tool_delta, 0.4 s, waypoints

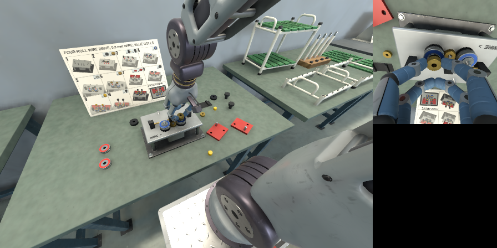R -30 312 344, -16 96 24, -84 0 -54, 19, tips 19 -18 146, 18 17 146, -18 5 142, -18 -6 142. Base. Head -24 48. Camera 443, 0 74 67, 100 0 0

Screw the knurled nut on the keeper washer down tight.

R503492499521500572485t500514495i500479492m500492497r500508497 B500500500 E499500
